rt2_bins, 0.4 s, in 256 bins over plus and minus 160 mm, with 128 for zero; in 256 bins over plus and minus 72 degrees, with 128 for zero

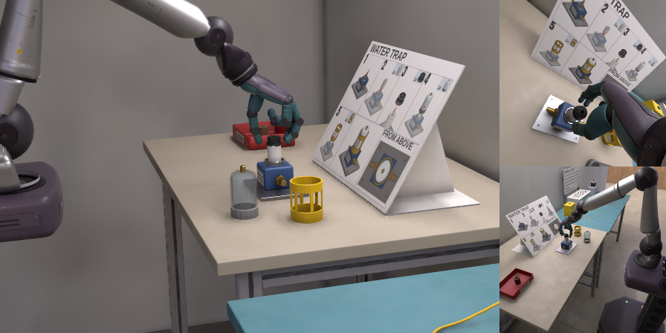R 580 3 111, -1 -1 -100, 99 -11 -1, 42, tips 15 18 124, 24 76 125, 6 75 125, -10 40 66, -22 39 59. Base. Camera 137 -1566 494, 23 94 -26, 97 -25 -3

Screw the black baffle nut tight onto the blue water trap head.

0 128 128 128 128 128 180 144 128 128 128 128 128 128 128 128 128 128 128 128 128 128 128 128 128 128
